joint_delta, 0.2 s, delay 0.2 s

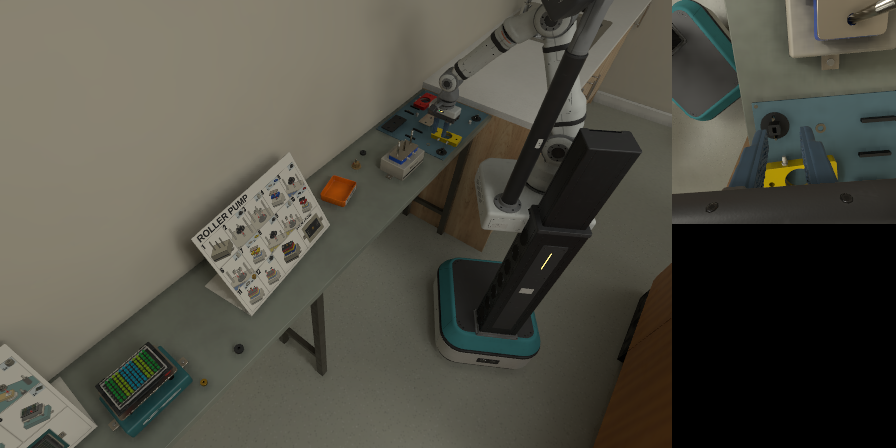R joints -61 20 124 0 36 93, 264 368 992, 0 0 -100, 53 85 0, 29. Torso joints 556. Base. Camera -1085 603 1947, 65 8 -75, 13 -99 0

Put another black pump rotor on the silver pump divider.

R540561543494397465500 B500500500
